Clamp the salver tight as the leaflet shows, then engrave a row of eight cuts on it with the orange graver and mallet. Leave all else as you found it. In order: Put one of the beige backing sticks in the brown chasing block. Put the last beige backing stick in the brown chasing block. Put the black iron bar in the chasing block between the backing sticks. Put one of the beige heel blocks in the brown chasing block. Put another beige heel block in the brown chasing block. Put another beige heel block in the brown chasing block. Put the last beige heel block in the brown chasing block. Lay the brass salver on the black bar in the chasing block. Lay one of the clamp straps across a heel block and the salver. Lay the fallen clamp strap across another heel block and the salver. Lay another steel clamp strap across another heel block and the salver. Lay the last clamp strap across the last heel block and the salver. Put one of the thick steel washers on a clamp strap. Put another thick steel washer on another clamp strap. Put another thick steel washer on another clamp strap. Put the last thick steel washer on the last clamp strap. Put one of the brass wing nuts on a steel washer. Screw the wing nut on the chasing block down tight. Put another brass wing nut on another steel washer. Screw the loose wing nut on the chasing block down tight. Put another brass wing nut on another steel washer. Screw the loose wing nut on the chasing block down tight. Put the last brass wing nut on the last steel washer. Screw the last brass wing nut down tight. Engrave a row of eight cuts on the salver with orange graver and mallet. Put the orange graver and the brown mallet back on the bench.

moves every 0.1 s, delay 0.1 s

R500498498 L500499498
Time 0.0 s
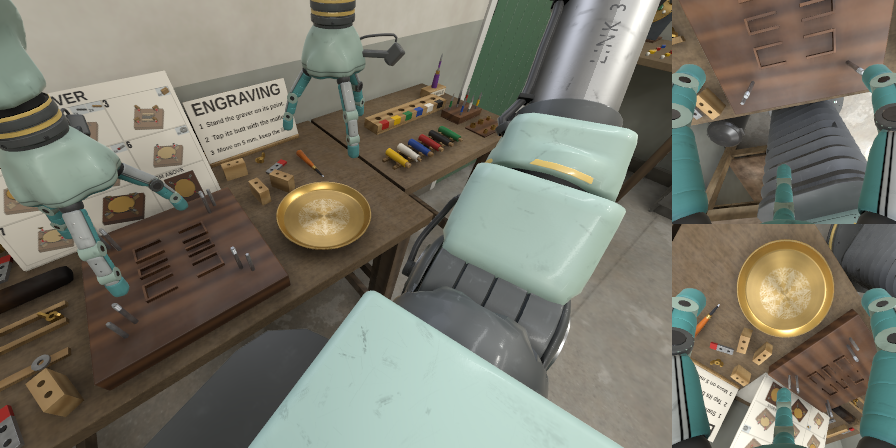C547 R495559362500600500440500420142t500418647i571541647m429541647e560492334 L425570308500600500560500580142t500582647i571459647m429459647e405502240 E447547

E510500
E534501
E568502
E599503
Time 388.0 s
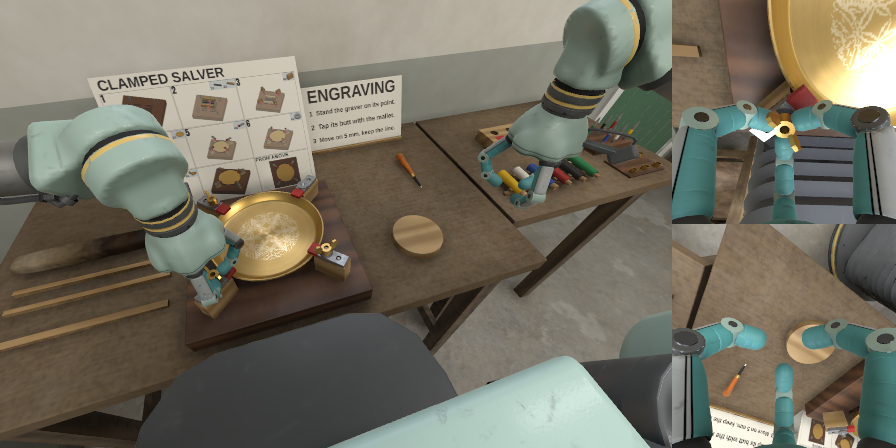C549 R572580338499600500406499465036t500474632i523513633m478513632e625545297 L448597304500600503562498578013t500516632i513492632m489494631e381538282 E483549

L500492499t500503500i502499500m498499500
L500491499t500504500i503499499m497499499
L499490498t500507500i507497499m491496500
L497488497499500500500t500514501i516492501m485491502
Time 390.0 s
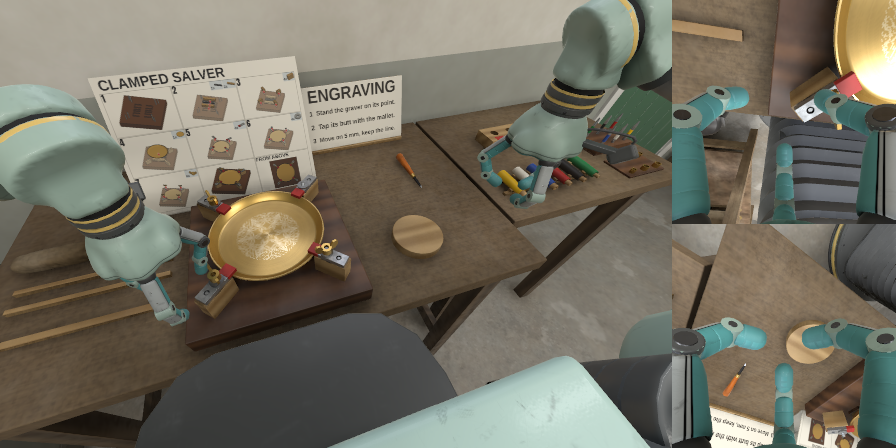C549 R572580338500600500406500465036t500474632i523513633m478513632e625545297 L439591299500600500555500583069t500539646i538478646m461478646e375535274 E483549

L525500494501497500500t500506500
L520499483501497500500
L513499476500497500500t500504500
L502499473
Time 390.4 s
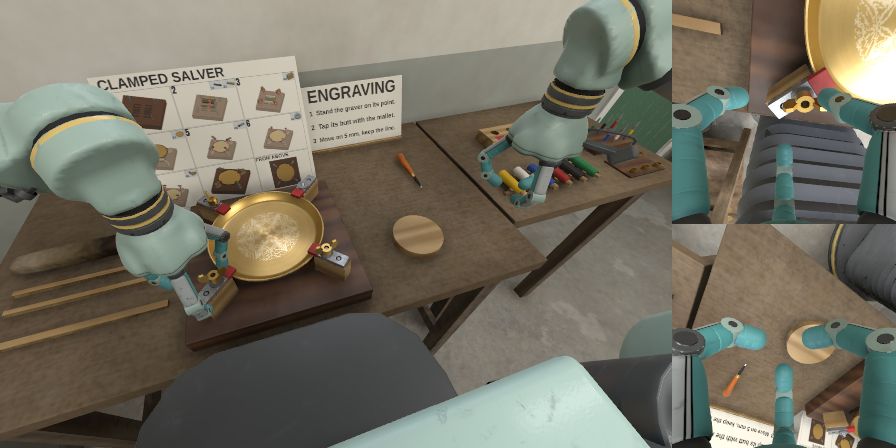C549 R572580338499600500406499465036t500474632i523513633m478513632e625545296 L447591297500600501552499585073t500545646i538478646m461478646e379535279 E483549

L492500474499498500500
L482500481500497500500t500498500
L476500490500497500500
L476499501500497500500t500496500
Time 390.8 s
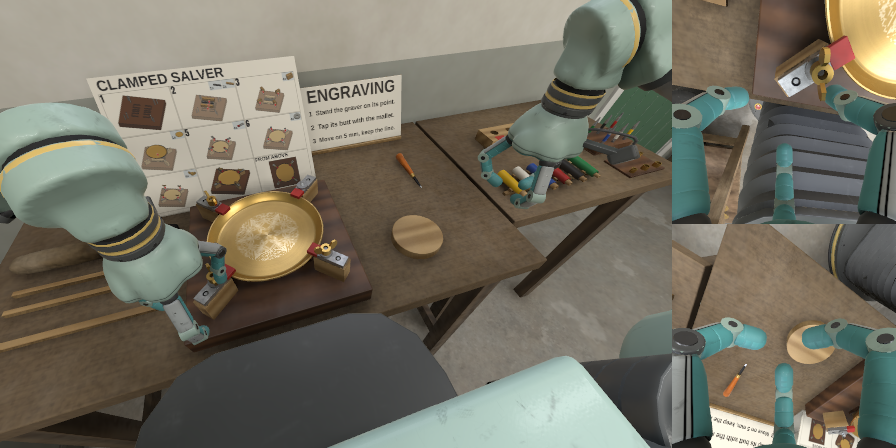C549 R572580338499600500406499465036t500474632i523513633m478513632e624545297 L444591290500600501550499587075t500548646i538478646m461478646e375536275 E483549

L478499511500497500500t500495500
L486499520500496500500t500495500
L495500525t500497501
L508500523500497500500
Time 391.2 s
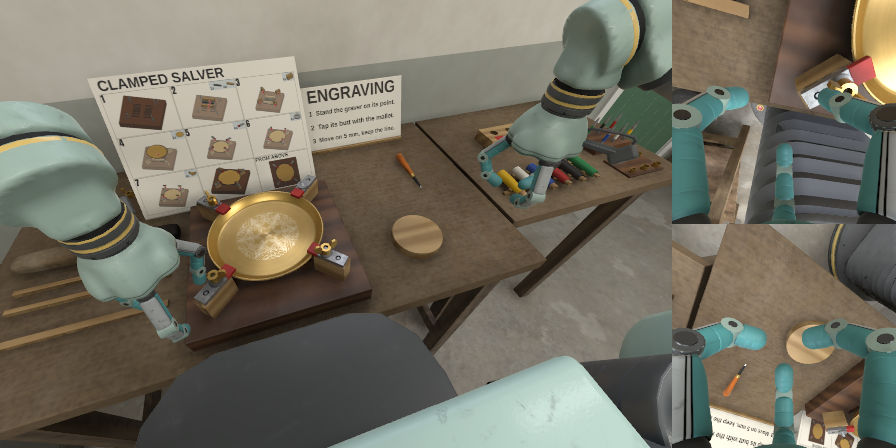C549 R572580338499600500406499465036t500474632i523513633m478513632e624545297 L438591294500600500547500588070t500541646i538478646m461478646e372536272 E483549

L516500518500497500500t500502501
L515499511t500504500
L509499505t500506500
Lt500506500
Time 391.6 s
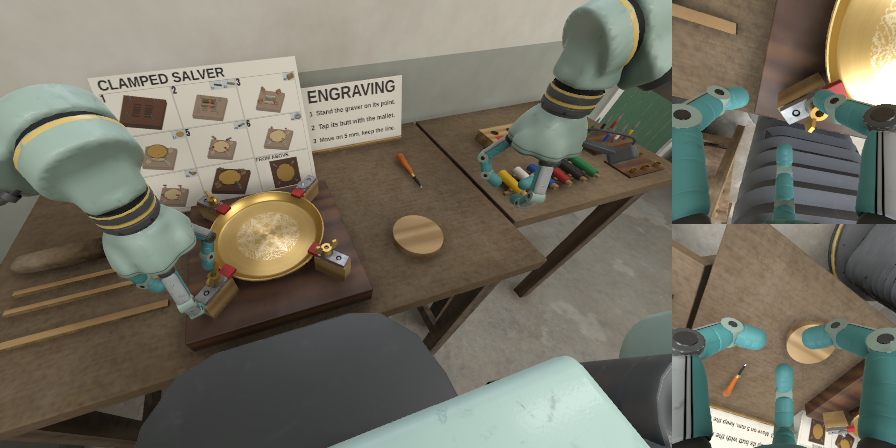C549 R572580338500600500406499465036t500474632i523513633m478513632e625545297 L442591299500600500544500590070t500540647i538478646m461478646e376536276 E483549

Lt500506500
hold
hold
L509499496500499500500t500502501
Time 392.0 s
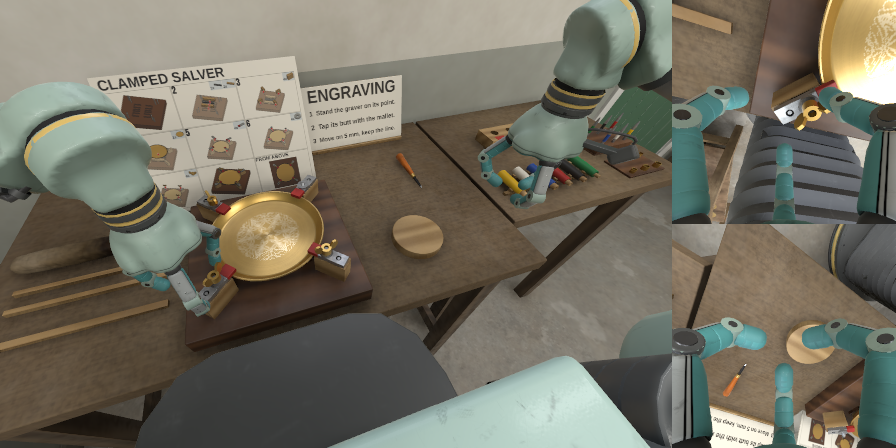C549 R572580338499600500406499465036t500474632i523513633m478513632e625545297 L443591300500600500544500590073t500545646i538478646m461478646e377536277 E483549

L517499492
L519499484500498500500
L515499478500498500500
L505499474500497500500t500499500
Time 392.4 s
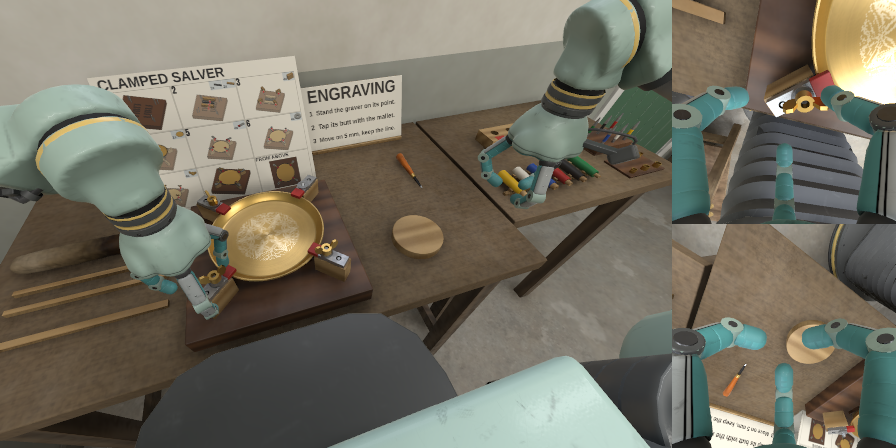C549 R572580338499600500406499465036t500474632i523513633m478513632e625545297 L448591297500600500542500591074t500547647i538478646m461478646e380536280 E483549

L495500474500497500500
L485500479500497499500t500497499
L478500486500497499500t500496499
L476500497t500494499
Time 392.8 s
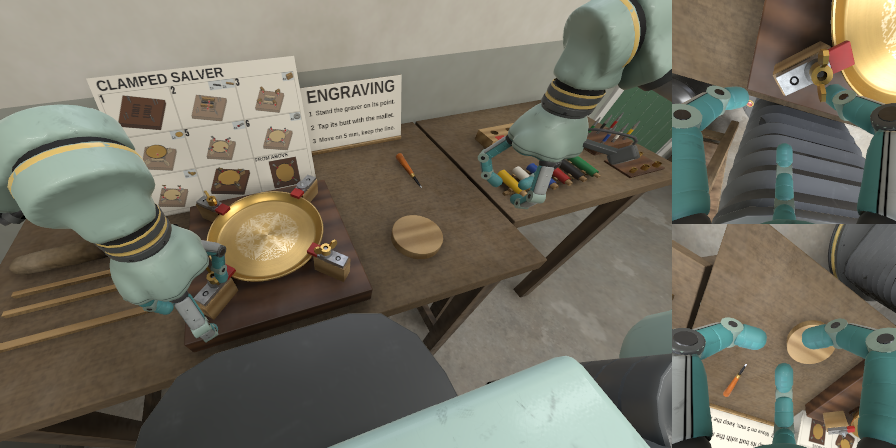C549 R572580338499600500406499465036t500474632i523513633m478513632e624545297 L446592290500600501539499592075t500549647i538478646m461478646e376537276 E483549

L477499508500497500500t500493499
L483499518500497500500
L492499524500496500500t500499500
L504499524
